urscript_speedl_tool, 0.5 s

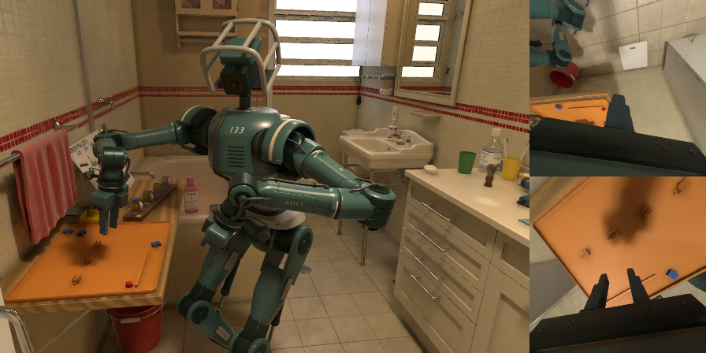R -439 459 956, -18 98 3, 21 0 98, 34. L -124 452 756, -39 91 12, -30 0 -95, 0. Base. Camera 590, 0 30 95, 100 -2 0

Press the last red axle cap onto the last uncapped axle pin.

speedl(in_tool([-0.050, -0.025, 0.010, 0.05, 0.30, -0.17]), a=5) # right
rq_move(177) # right
speedl(in_tool([0.000, 0.000, 0.000, 0.00, 0.00, 0.00]), a=5) # left
rq_move(255) # left
set_base([0.000, 0.000, 0.000])
